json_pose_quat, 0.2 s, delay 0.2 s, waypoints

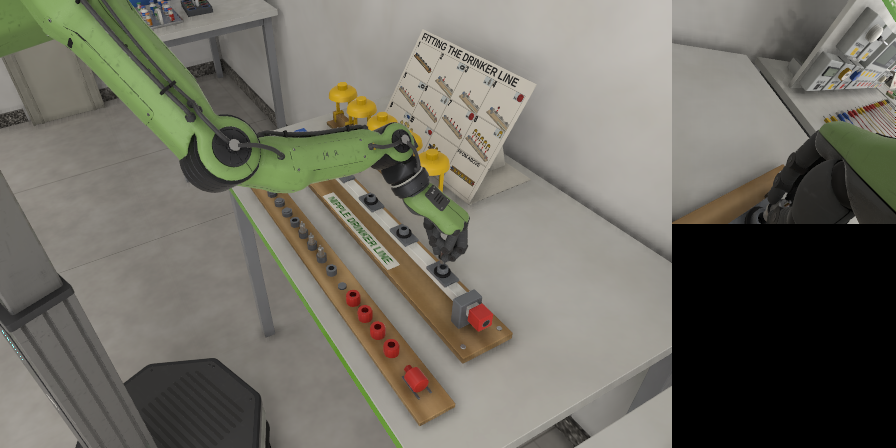R 421 -558 131, 0 0 -100, 16 -99 0, 3, tips 16 37 125, 24 55 125, 6 55 126, -10 43 56. Base. Camera -214 -915 786, 55 54 -63, 66 -75 -7
{"arm": {"position": [0.421, -0.558, 0.131], "rotation": [0.000, -0.997, -0.081, 0.002], "gripper": 0.003, "thumb": [0.016, 0.037, 0.125], "index": [0.024, 0.055, 0.125], "middle": [0.006, 0.055, 0.126], "ring": [-0.010, 0.043, 0.056]}, "base": [0.000, 0.000, 0.000]}

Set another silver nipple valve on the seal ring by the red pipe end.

{"arm": {"position": [0.421, -0.559, 0.122], "rotation": [0.000, -0.995, -0.103, 0.003], "gripper": 0.001, "thumb": [0.015, 0.046, 0.122], "index": [0.023, 0.051, 0.124], "middle": [0.006, 0.047, 0.123], "ring": [-0.010, 0.042, 0.057]}, "base": [0.000, 0.000, -0.001]}
